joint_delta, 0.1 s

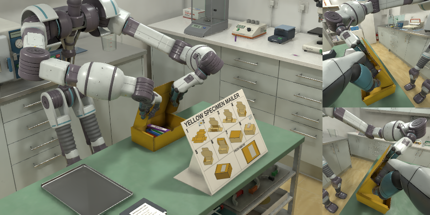R joints 105 38 -103 79 139 -73 -57, 666 -102 1039, -41 2 -91, -5 100 4, 0, tips 21 47 153, 30 65 154, 6 67 154. L joints 76 30 -52 77 105 -99 -45, 670 94 1041, -41 0 -91, 10 99 -4, 0, tips 22 -48 153, 30 -66 155, 6 -65 154. Torso joints 529. Base. Camera 1962 -1328 1905, -63 65 -42, 72 69 -2

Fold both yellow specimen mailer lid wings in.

R472458505410539422496500t502516495i499487495m500497498 L512462488406525452500500t501484495i499512495m500503499
